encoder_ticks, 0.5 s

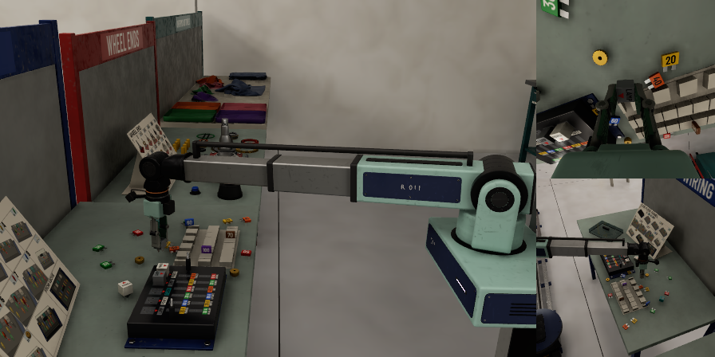R joints 19 86 190 221 0 -86 2, 874 -279 915, 0 -1 -100, -35 -94 0, 27. Torso joints 710. Base. Camera 556 1092 1578, 0 -95 -32, -100 -1 2
2260,3029,190,221,2045,1069,2069,27,710,0,0,2048

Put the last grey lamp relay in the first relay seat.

2250,3047,184,215,2044,1065,2028,15,710,0,0,2048
